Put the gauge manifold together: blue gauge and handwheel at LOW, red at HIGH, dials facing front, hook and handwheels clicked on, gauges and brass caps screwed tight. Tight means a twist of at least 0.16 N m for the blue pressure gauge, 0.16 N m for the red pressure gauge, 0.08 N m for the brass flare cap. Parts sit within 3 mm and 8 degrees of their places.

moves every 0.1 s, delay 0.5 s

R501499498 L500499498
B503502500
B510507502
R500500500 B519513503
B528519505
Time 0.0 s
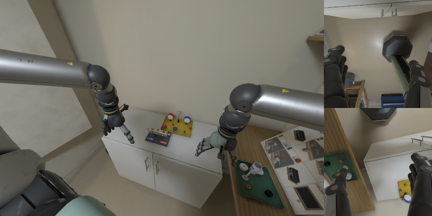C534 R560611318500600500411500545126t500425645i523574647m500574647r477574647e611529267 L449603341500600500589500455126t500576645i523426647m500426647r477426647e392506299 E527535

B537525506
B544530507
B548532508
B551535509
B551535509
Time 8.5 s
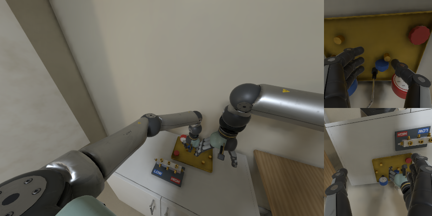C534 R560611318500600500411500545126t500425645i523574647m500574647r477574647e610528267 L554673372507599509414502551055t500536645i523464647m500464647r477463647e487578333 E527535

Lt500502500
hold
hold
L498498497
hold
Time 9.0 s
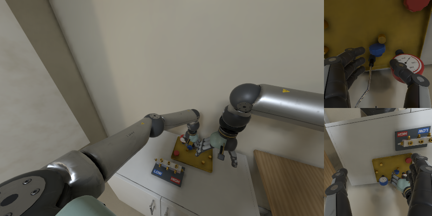C534 R560611318500600500411500545126t500425645i523574647m500574647r477574647e610528266 L556674382512598515421500562050t500534645i523466646m500466646r477466646e490577332 E527535

L498498497
hold
hold
L498514498t500501500i500499500m500499500r500499500
L498526498t500504500i500496500m500496500r500496500
L498520497
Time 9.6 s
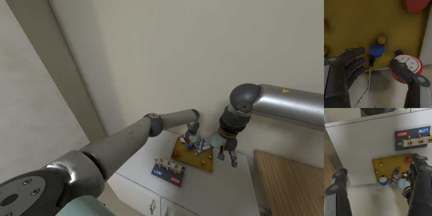C534 R560611318500600500411500545126t500425645i523574647m500574647r477574647e610528266 L556673382512598515421500562051t500535644i523466646m500466646r477466646e490577332 E527535

hold
hold
hold
hold
hold
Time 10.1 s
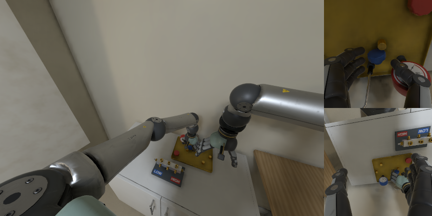C534 R560611318500600500411500545126t500425645i523574647m500574647r477574647e610528266 L556681382512598515421500562054t500537644i523465646m500465646r477464646e492581330 E527535

L499501500
L500502501
L500504499
L498505498
L498505497
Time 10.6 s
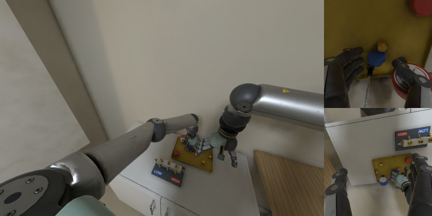C534 R560611318500600500411500545126t500425645i523574647m500574647r477574647e610528266 L556681382512598515421500562058t500539644i523463646m500463646r477462646e493582329 E527535

L497503497
L498501496
hold
hold
Lt500498500i500502500m500502500r500502500
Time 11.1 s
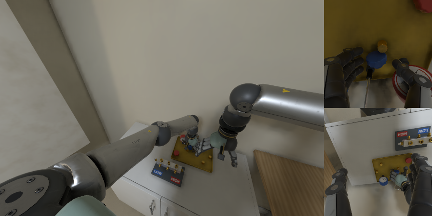C534 R560611318500600500411500545126t500425645i523574647m500574647r477574647e610528267 L556684383512598515421500562058t500539644i523463646m500463646r477462646e497583325 E527535

Lt500495500i500505500m500505500r500505500
L497499497t500492500i500508500m500508500r500508500
Lt500489500i500511500m500511500r500511500
Lt500489500i500512500m500512500r500512500
Lt500498500i500501500m500501500r500501500
Lt500493498i500503499m500503499r500503499
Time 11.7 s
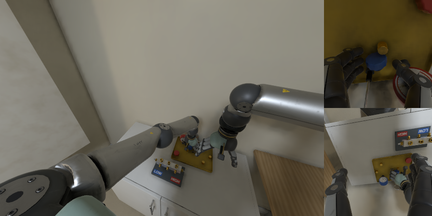C534 R560611318500600500411500545126t500425645i523574647m500574647r477574647e610528266 L556685383512598515421500562058t500539644i523463646m500463646r477462646e499584324 E527535

Lt500484496i500508498m500508498r500508498
Lt500476492i500514497m500514497r500514497
Lt500503502i500499501m500499501r500499501
Li500498501r500496501
L497498498t500499501i500498501m500506499r500498501
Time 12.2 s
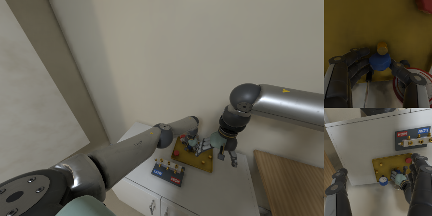C534 R560611318500600500411500545126t500425645i523574647m500574647r477574647e610528266 L556685383512598515421500562035t500528645i523475647m500475647r477475647e499584323 E527535

L498498498500501500500t500488496i500506499m500508498r500505499
L498498497t500489497i500505499m500506498r500506499e504500497
L497497497500499500500m500506498
L496495497i500502500
L497490496t500498500i500500501m500507499r500501500
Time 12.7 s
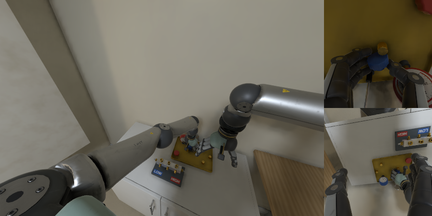C534 R560611318500600500411500545126t500425645i523574647m500574647r477574647e610528267 L556685383512598515421500562031t500522644i523479646m500474647r477479646e499584324 E527535

L496482497t500500501i500499501m500506499
L497474496t500500501i500498501m500505499r500498501
L495471489t500501500i500498500
L492474481t500499500i500499500m500505499r500499501
L491476477
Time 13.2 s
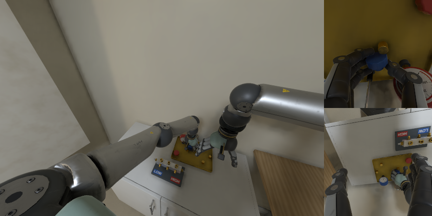C534 R560611318500600500411500545126t500425645i523574647m500574647r477574647e610528267 L556684383511598515421500562027t500518643i523484645m500474647r477482645e499583324 E527535

L492479477m500504499e481488511
L495487485t500499500m500503500
L498496494i500499501
Lr500499500
hold
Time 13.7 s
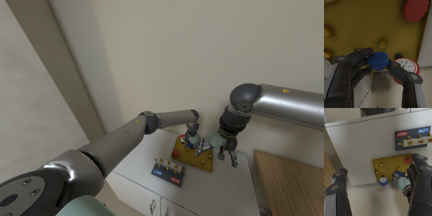C534 R560611318500600500411500545126t500425645i523574647m500574647r477574647e610528266 L554672379512598515421500561028t500521645i523482646m500475647r477481646e484577335 E527535

hold
hold
hold
hold
L500499500t500499500
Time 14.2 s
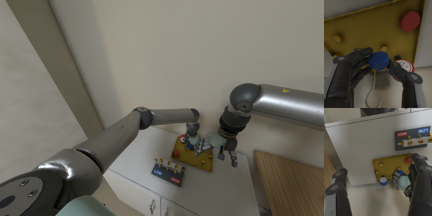C534 R560611318500600500411500545126t500425645i523574647m500574647r477574647e610528267 L552667373512598515421500562029t500522645i523481647m500475647r477481646e478573338 E527535

Lm500502499
hold
hold
L502501509t500499500m500501500
L506506519t500499500m500500501
L508513520t500501500i500499500m500499500r500499500
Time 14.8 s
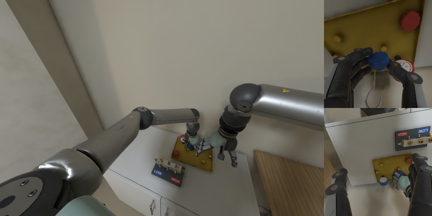C534 R560611318500600500411500545126t500425645i523574647m500574647r477574647e610528266 L553667373512598515421500562029t500522645i523481647m500475647r477480647e478573338 E527535

L507518517
L503512509t500502500i500498500m500499500r500498500
Lt500502500i500498500m500498500r500498500
Lt500506500i500494500m500495500r500495500
L498498498t500508500i500490500m500493500r500492500
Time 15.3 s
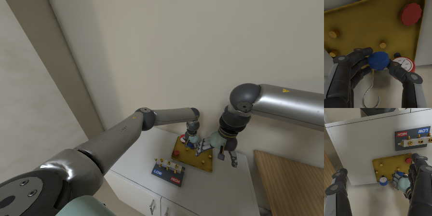C534 R560611318500600500411500545126t500425645i523574647m500574647r477574647e610528267 L554668378512598515421500562030t500522645i523481647m500475647r477480647e483574336 E527535

Lt500510500i500488500m500491500r500489500
Lt500509499m500493499r500491500
Lt500506499m500496499
Lm500500499
Lm500502500
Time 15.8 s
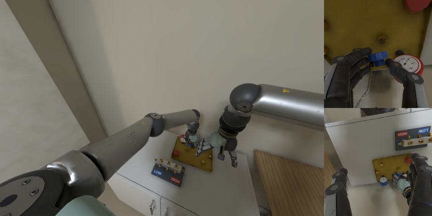C534 R560611318500600500411500545126t500425645i523574647m500574647r477574647e610528266 L556674383511598515421500562035t500525646i523478647m500472647r477477647e491577332 E527535

L497494495
L495487492
L493478487
L491469482
L484465482500500497500
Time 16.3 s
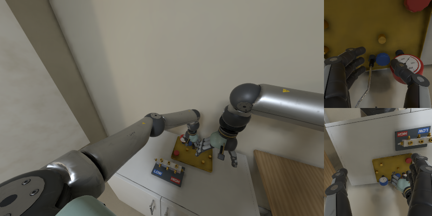C534 R560611318500600500411500545126t500425645i523574647m500574647r477574647e610528266 L556674383512598515421500562053t500535645i523467647m500464646r477467647e491576331 E527535

L475464483499500493500
L463464484498500492500
L455461484499500492500e433486511
L453461483499500495500
L453460481499500497500e445477500
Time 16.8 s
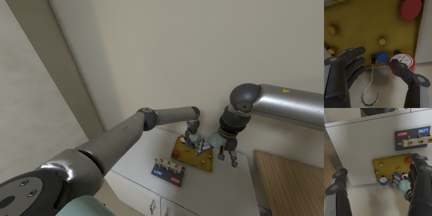C534 R560611318500600500411500545126t500425645i523574647m500574647r477574647e610528266 L554665378512598515421500562052t500536645i523466647m500466647r477466647e481572337 E527535

L455459479499500500500e454463498
L457459477499500503500e462456495
L459457476499500505500e472448491
L463457476499500507500e481444489
L467460476500500508500e489448487
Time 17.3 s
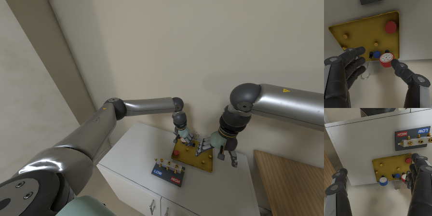C534 R560611318500600500411500545126t500425645i523574647m500574647r477574647e610528266 L535644369524596515422510561052t500536645i523466647m500466647r477466647e447565344 E527535

L474463477500500508500e495449486
L483477483499500506500e500465489
L494490493499500503500
hold
L500500500
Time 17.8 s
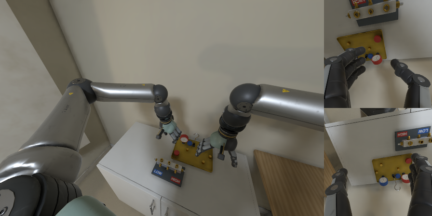C534 R560611318500600499411500545126t500425645i523574647m500574647r477574647e610528267 L512622358519597515421506561052t500536645i523466647m500466647r477466647e426541340 E527535

hold
B501504506
B502513519
B503525535
B504535549
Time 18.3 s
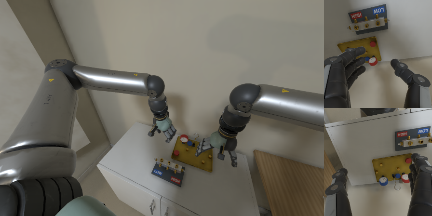C534 R560611318500600500411500545126t500425645i523574647m500574647r477574647e610529267 L504612352512598515421500562052t500536645i523466647m500466647r477466647e424527336 E527535

B505542560
B505547567
B504547566
B504545564
B503538555
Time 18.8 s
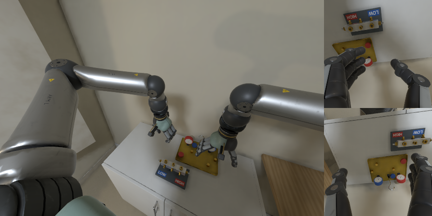C534 R559611318499600500411499545126t500425645i523574647m500574647r477574647e608529268 L503612352511598515421499562052t500536645i523466647m500466647r477466647e421527338 E527535

B503528541
B502518528
hold
hold
hold
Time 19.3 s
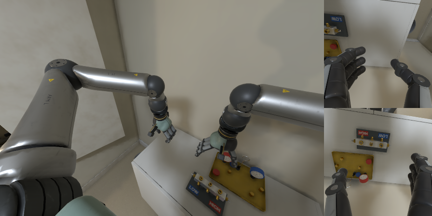C534 R560611317500600499411500545126t500425645i523574647m500574647r477574647e611528265 L504613351512598515421500562052t500536645i523466647m500466647r477466647e424526335 E527535

hold
hold
hold
hold
hold
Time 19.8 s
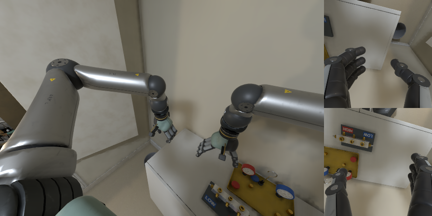C534 R561611317500600500411500545126t500425645i523574647m500574647r477574647e612529265 L505612351512598515421500562052t500536645i523466647m500466647r477466647e426526335 E527535

hold
E497500
E482503
E455508
E421513
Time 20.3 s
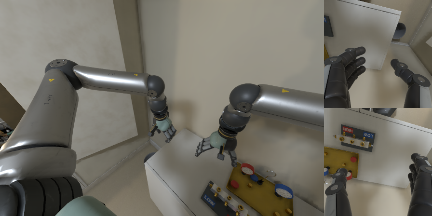C534 R560611318500600500411500545126t500425645i523574647m500574647r477574647e611528266 L504613351512598515421500562052t500536645i523466647m500466647r477466647e425527336 E527535

E390518
E368522
E356525
E357524
E370522
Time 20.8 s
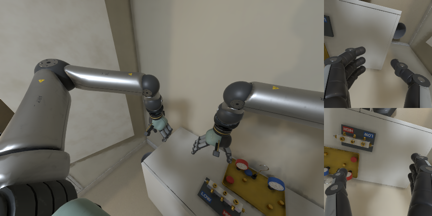C535 R553611322500600500408500539126t500425645i523574647m500574647r477574647e607528275 L495612351511598516417500556052t500536645i523466647m500466647r477466647e417526330 E523535

E394518
E427512
hold
hold
hold
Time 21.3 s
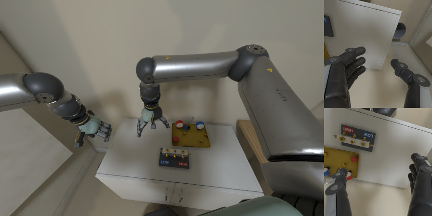C541 R490609336500600500402500479126t500425645i523574647m500574647r477574647e562526328 L426610327500598519400500498052t500536645i523466647m500466647r477466647e373524265 E488541

hold
hold
hold
hold
R513508509500494503500t500503500i500497500m500497500r500497500e517497506
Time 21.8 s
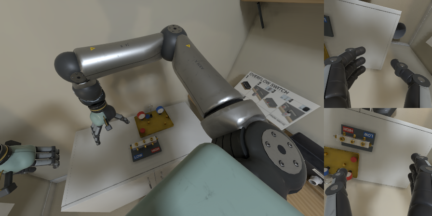C545 R443607321500600500423500437126t500425645i523574647m500574647r477574647e510525346 L389609283491598517412500453052t500536645i523466647m500466647r477466647e371523204 E460546

R524517520501487506500t500506500i500494500m500494500r500494500e536492511
R531525530501483506500t500509500i500491500m500491500r500491500e543489511
R533529536501481505500t500511500i500490500m500490500r500490500e541496510
R532529539501481504500t500510500i500489500m500489500r500489500
R530528541501482503500t500508500i500489500m500489500r500489500
R528526543502483501500t500506499i500489499m500489499r500489499
R529526545502483501500t500506500i500489500m500489500r500489500
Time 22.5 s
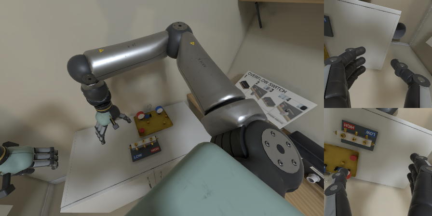C545 R447611325496600501429498429125t500427645i523571647m500571647r477571647e518523349 L389609283491598517412500452052t500536645i523466647m500466647r477466647e372523204 E460546

R528523546502483501500t500506500i500489500m500489500r500489500
R527521546503483500500t500507499i500489500m500489500r500489500
R527520548503484499500t500509499i500488500m500488500r500488500
R526519548502484499500t500510500i500488500m500488500r500488500e511517503
R524518548502484499500t500510500i500495500m500495500r500495500e505517503
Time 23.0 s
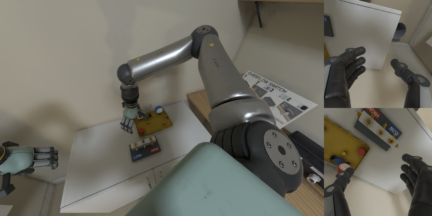C545 R463627347490600500458496409096t500440646i523554647m500554647r477554647e538527354 L389608283491598517412500452052t500536645i523466647m500466647r477466647e371523203 E460546

R524517548502484498500t500510500i500495500m500495500r500495500e500518503
R524516549502484497500t500510500e494518503
R523516549502484497500t500510500e487518503
R521516550502484497500t500503500i500497500m500497500r500497500e479519503
R520516549501483497500t500510498i500494499m500494499r500494499e471523502
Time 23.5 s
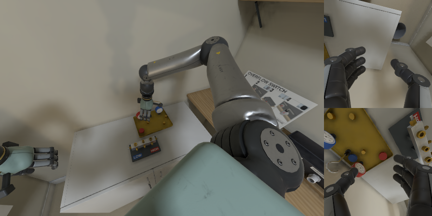C545 R478639373490600500488499401070t500450645i523538647m500538647r477538647e550535356 L389608283491598517412500452052t500536645i523466647m500466647r477466647e371523203 E460546

R517518541501483496500t500502500i500499500m500499500r500499500e464523500
R512519530501485496500t500502500i500501500m500501500r500501500e464525498
R506510516501491498500e477516498 Le499501501
R502501503501497500500
R500497499
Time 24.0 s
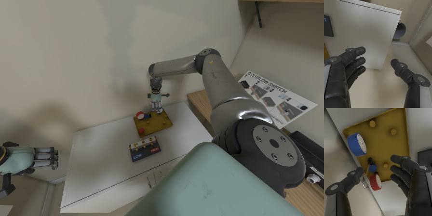C545 R490650401495600500519500402053t500462645i523533647m500533647r477533647e546546358 L389609283491598517412500452052t500536645i523466647m500466647r477466647e371523203 E460546

hold
R500500498
R499506496
R498512493
R499518494
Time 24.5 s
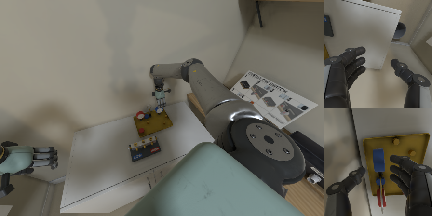C545 R496656415500600499539499408050t500465645i523532647m500532647r477532647e535553357 L389608282491598517412500452052t500536645i523466647m500466647r477466647e371523202 E460546

R500521498501500500500
R501519499
R501513499
R500507498
hold
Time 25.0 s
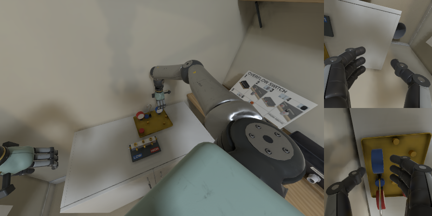C545 R496659414500600499539500408050t500465645i523532647m500532647r477532647e534555357 L389608282491598517412500452052t500536645i523466647m500466647r477466647e371523203 E460546

hold
hold
hold
hold
R501497497
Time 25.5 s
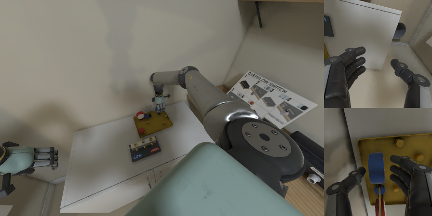C545 R496668414500600500539500408050t500465645i523532647m500532647r477532647e532561356 L389608282491598517412500452052t500536645i523466647m500466647r477466647e371523203 E460546

hold
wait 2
R501500499t500503500i500497500m500497500r500497500
R500501500t500507500i500493500m500493500r500493500
R500501500t500510500i500490500m500490500r500490500
R501499499500501500500t500512500i500488500m500488500r500488500
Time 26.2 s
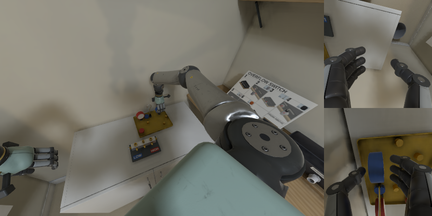C545 R496668414500600500539500408050t500465645i523532647m500532647r477532647e533560357 L389608282491598517412500452052t500536645i523466647m500466647r477466647e371523203 E460546

Rt500512500i500488500m500488500r500488500
R501498498500499500500t500503500i500499500m500499500r500499500
R500495499t500510497i500496499m500496499r500496499
R500492499t500519492i500492496m500492496r500492496
R500487498t500525489i500487495m500487495r500487495
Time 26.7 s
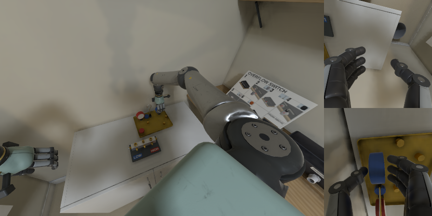C545 R496668414500600500539500408036t500471645i523525647m500525647r477525647e531561356 L389608282491598517412500452052t500536645i523466647m500466647r477466647e371523203 E460546

R501483498t500522490i500487495m500487495r500487495
R501477498t500523490i500486496m500486496r500486496
R501475498
R501483498
hold
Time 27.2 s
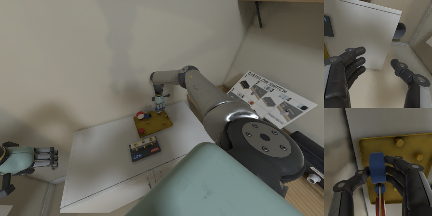C545 R496666414500600500540500408023t500479644i523520646m500520646r477520646e532560356 L389608282491598517412500452052t500536645i523466647m500466647r477466647e371523203 E460546

hold
R500499499
hold
R500497495
R497489482500500501500
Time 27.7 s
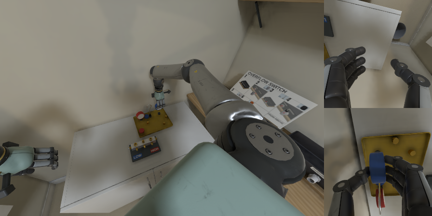C545 R496657414500600500540500408022t500479644i523519646m500519646r477519646e535554357 L389608282491598517412500452052t500536645i523466647m500466647r477466647e371523203 E460546

R493482466500501502500
R488480454500501503500
R485481446500500503500
R483484444499500502500
R481486444499501502500e511493499
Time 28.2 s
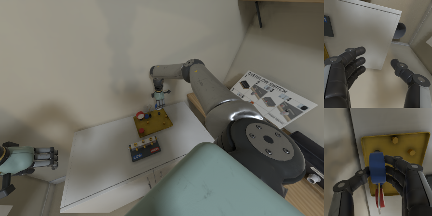C545 R495657412500600500539500408022t500479644i523519646m500519647r477519647e536554357 L389608282491598517412500452052t500536645i523466647m500466647r477466647e371523203 E460546

R481487444e502492499
R481487444499500501500
R480486444499500501500
R478485445
R477485446
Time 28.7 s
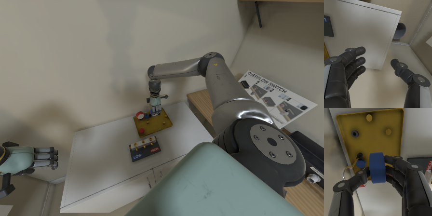C545 R487647386495600500538502408022t500479644i523519647m500519647r477519647e552547357 L389608283491598517412500452052t500536645i523466647m500466647r477466647e371523203 E460546

R476485448499501499500e468489500
R474486447500501498500e456481497
R473487448500501497500e450481494
R476494456500501496500e451483491 L500500498
R480500466500501496500e456489490
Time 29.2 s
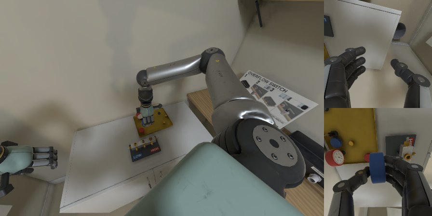C545 R476639356493600500538503407022t500479644i523519647m500519647r477519647e551543357 L389607283491598517412500452052t500536645i523466647m500466647r477466647e371522203 E460546

R489501482e474495493
R497500494
hold
hold
hold
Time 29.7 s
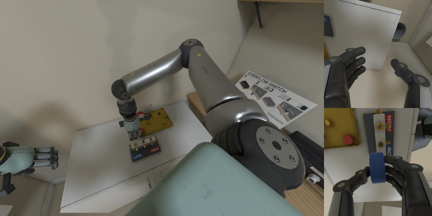C545 R462635331499600501536501407022t500479644i523519647m500519647r477519647e529536355 L389609283491598517412500452052t500536645i523466647m500466647r477466647e371523203 E460546

hold
R501499500
hold
hold
R502505501498500499500
